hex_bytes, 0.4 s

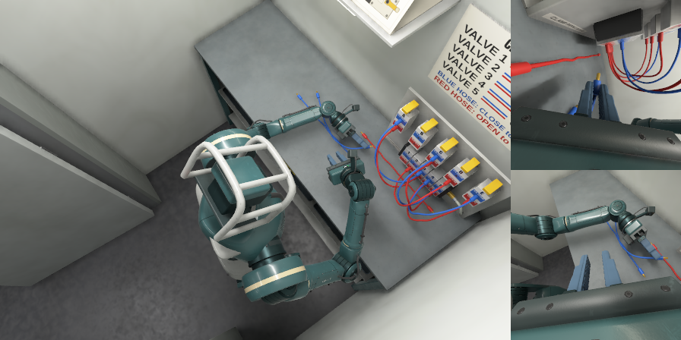R 135 1144 451, -28 59 76, 94 0 34, 21. L 279 1322 565, 67 22 -71, -19 -87 -45, 11. Base. Camera 1393, -12 93 34, 99 12 0

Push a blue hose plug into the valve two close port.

800800800800800800CE384484884C6F0A7041DFFF800800800
